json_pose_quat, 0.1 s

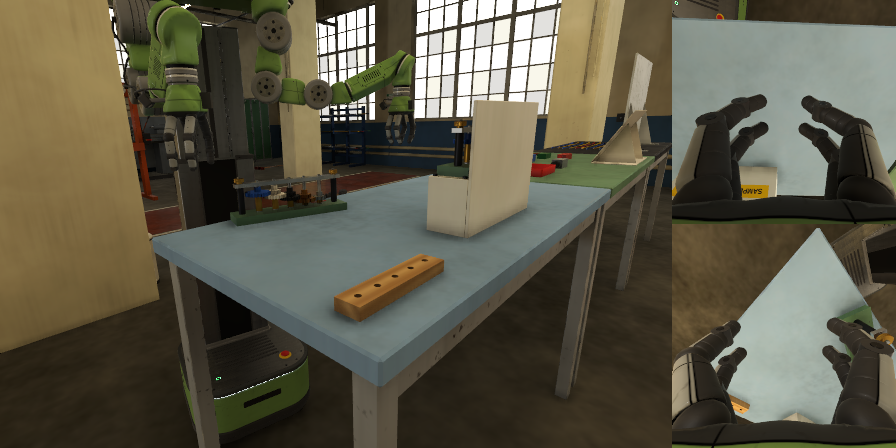R 497 -173 1046, 0 0 -100, -88 48 0, 96, tips 19 -56 147, 18 56 147, -18 56 147, -18 -56 147. L 263 585 1045, 1 0 -100, -26 97 0, 38, tips 18 27 147, 18 -27 146, -18 -27 147, -18 27 147. Base. Camera 1320 -308 1118, -83 48 -27, 51 86 -3
{"right": {"position": [0.497, -0.173, 1.046], "rotation": [0.000, -0.509, 0.861, 0.003], "gripper": 0.096, "thumb": [0.019, -0.056, 0.147], "index": [0.018, 0.056, 0.147], "middle": [-0.018, 0.056, 0.147], "ring": [-0.018, -0.056, 0.147]}, "left": {"position": [0.263, 0.585, 1.045], "rotation": [0.003, -0.131, 0.991, -0.002], "gripper": 0.038, "thumb": [0.018, 0.027, 0.147], "index": [0.018, -0.027, 0.146], "middle": [-0.018, -0.027, 0.147], "ring": [-0.018, 0.027, 0.147]}, "base": [0.000, 0.000, 0.000]}

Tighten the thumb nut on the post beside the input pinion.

{"right": {"position": [0.500, -0.202, 1.046], "rotation": [-0.002, -0.509, 0.861, -0.001], "gripper": 0.102, "thumb": [0.019, -0.061, 0.147], "index": [0.018, 0.061, 0.147], "middle": [-0.018, 0.061, 0.147], "ring": [-0.018, -0.061, 0.147]}, "left": {"ring": [-0.018, 0.027, 0.146]}}
